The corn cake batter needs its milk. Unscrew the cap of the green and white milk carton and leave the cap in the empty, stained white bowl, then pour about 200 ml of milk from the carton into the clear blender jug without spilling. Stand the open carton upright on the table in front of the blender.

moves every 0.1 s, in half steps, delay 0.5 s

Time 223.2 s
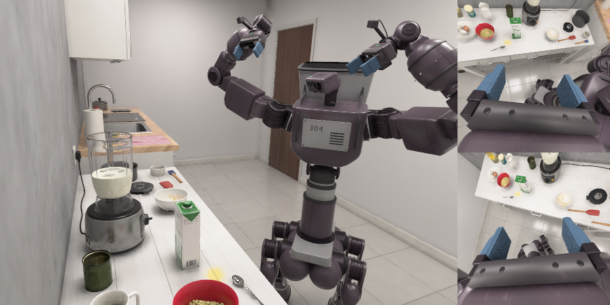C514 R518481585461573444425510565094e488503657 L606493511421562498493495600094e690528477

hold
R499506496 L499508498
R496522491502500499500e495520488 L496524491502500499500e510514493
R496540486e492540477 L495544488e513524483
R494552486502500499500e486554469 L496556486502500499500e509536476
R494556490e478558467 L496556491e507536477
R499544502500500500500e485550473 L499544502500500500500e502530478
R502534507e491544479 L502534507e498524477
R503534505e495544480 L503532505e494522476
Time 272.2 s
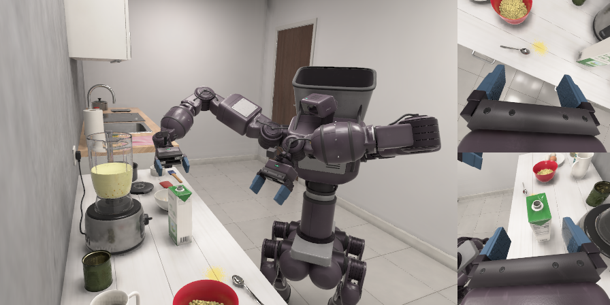C514 R454589524542541419411500454094e471531628 L533589468449574457436500577094e638536465

hold
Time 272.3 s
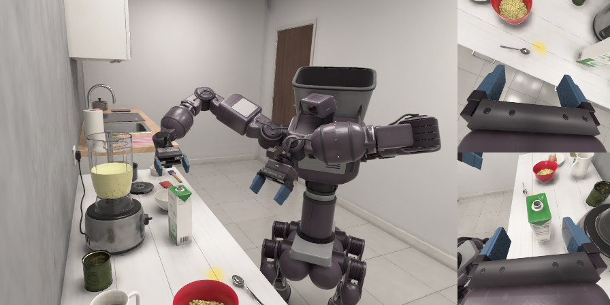C514 R454589524542541419411500454094e471531628 L533589468449574457436500577094e638536465

done
